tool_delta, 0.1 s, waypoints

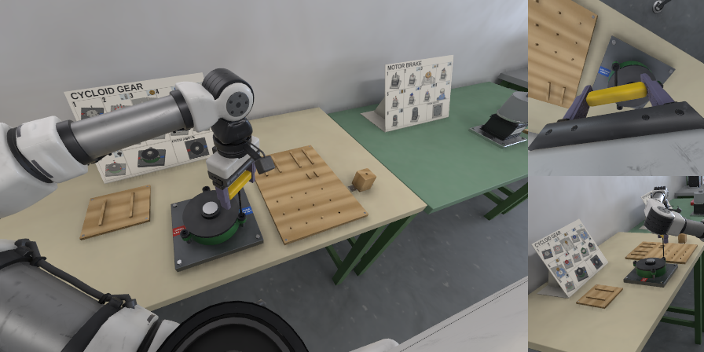R -58 372 319, -1 100 0, -54 -1 -84, 84. Base. Camera 534, 0 72 70, 100 0 0

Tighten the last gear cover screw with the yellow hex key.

R500500500501501466490 B500499500
